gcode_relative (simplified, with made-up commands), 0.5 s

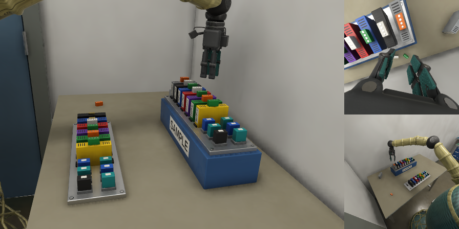R 932 4 205, -1 0 -100, 58 82 -1, 42. Base. Camera 542 -950 435, 24 90 -37, 97 -24 5

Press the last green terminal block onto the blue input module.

G91 G1 X46.9 Y13.4 Z-99.9 A0.3 B-0.1 C-19.5 S41.9
